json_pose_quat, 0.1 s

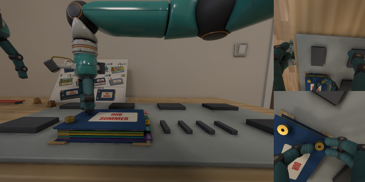R 447 140 39, 0 0 -100, 86 51 0, 19, tips 0 -19 129, 12 18 131, -12 18 131. L 415 361 144, -1 0 -100, 100 1 -1, 124, tips 0 71 146, 12 -70 147, -12 -70 146. Base. Head 1 6. Camera 187 2 121, 99 2 -10, 2 -100 0
{"right": {"position": [0.447, 0.140, 0.039], "rotation": [0.001, 0.496, 0.868, 0.001], "gripper": 0.019, "thumb": [0.000, -0.019, 0.129], "index": [0.012, 0.018, 0.131], "middle": [-0.012, 0.018, 0.131]}, "left": {"position": [0.415, 0.361, 0.144], "rotation": [0.003, -0.704, -0.710, 0.001], "gripper": 0.124, "thumb": [0.000, 0.071, 0.146], "index": [0.012, -0.070, 0.147], "middle": [-0.012, -0.070, 0.146]}, "base": [0.000, 0.000, 0.000], "head": [0.021, 0.101]}

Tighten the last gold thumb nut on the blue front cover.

{"right": {"position": [0.448, 0.140, 0.039], "rotation": [0.000, 0.284, 0.959, 0.001]}, "left": {"thumb": [0.000, 0.072, 0.146], "index": [0.012, -0.070, 0.146]}, "head": [0.023, 0.101]}
